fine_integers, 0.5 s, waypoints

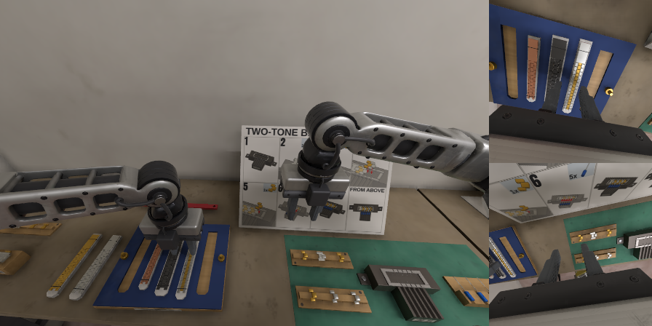R 319 -229 151, 0 0 -100, -35 -94 0, 39. L 376 38 63, 0 0 -100, -34 -94 0, 33. Base. Camera 123 -28 474, 76 -26 -59, -32 -95 0
31879,-22929,15120,-30877,5572,-7,3922,37573,3821,6268,-30916,5420,47,3313,0,0,0

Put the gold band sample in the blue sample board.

31894,-22882,15120,-30874,5559,-8,3922,41747,14376,8740,-30927,5409,-35,3643,0,0,3
